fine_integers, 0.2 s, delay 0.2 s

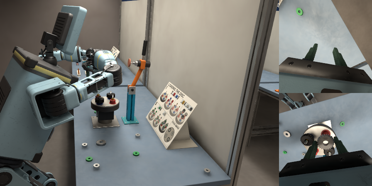R 441 124 237, 0 0 -100, 32 95 0, 55. L 526 423 193, 0 0 -100, -30 95 0, 52. Base. Camera -208 -1250 719, 55 77 -32, 82 -56 6
44142,12384,23678,-5157,-30980,-23,5468,52591,42286,19255,-4838,31040,51,5174,0,0,0

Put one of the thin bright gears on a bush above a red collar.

44316,12329,21791,-5176,-30979,-28,4471,52582,42287,19255,-4840,31042,54,5174,-1,1,0
